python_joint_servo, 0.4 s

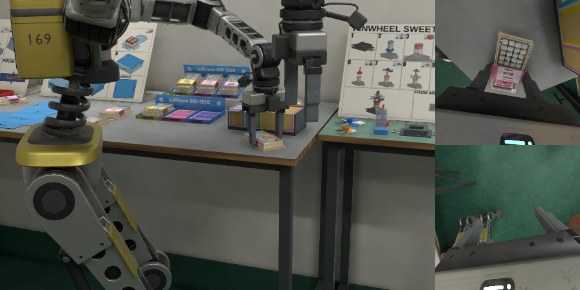R joints -15 118 9 106 114 -76 19, 378 -410 223, 0 0 -100, 0 -100 0, 110. L joints 83 30 -105 96 -99 72 -5, 433 107 21, 0 0 -100, 96 29 0, 65. Torso joints 407. Base. Camera 127 -1309 435, 12 95 -29, 99 -13 -2
right.servo_j([-0.266, 2.052, 0.164, 1.847, 1.992, -1.332, 0.330])
right.gripper.move(0.110)
left.servo_j([1.440, 0.519, -1.834, 1.676, -1.726, 1.263, -0.080])
left.gripper.move(0.065)
torso.move(0.407)
base.move(0.000, 0.000, 0.000)

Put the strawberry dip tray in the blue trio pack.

right.servo_j([-0.271, 2.050, 0.163, 1.849, 1.988, -1.326, 0.331])
left.servo_j([1.455, 0.614, -1.861, 1.750, -1.738, 1.243, -0.097])
left.gripper.move(0.070)
torso.move(0.410)
